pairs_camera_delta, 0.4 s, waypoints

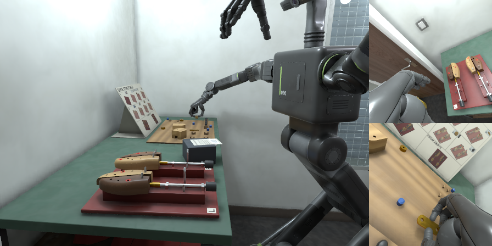R 81 -36 1637, 0 98 21, -100 0 1, 7, tips 18 31 107, 18 61 108, 6 44 63, -10 42 57, -22 41 51. L 152 -219 597, 0 98 22, 97 -5 25, 96, tips 15 12 123, 21 -106 124, 4 -106 125, -13 -107 122, -28 -104 102. Base. Camera 361, 0 -98 -22

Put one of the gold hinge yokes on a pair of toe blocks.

R: position x=-1 y=-97 z=-30 rotation rx=+0.0 ry=-0.1 rz=+0.4 grip=-7 thumb thumb_x=+0 thumb_y=+8 thumb_z=-4 index index_x=+2 index_y=-10 index_z=-5 middle middle_x=+0 middle_y=+0 middle_z=+0 ring ring_x=+0 ring_y=+0 ring_z=+0 little little_x=+0 little_y=+0 little_z=+0 | L: position x=+0 y=+0 z=+0 rotation rx=+0.2 ry=+0.7 rz=+0.2 | base forward=+0 left=+0 turn_left=+0.0
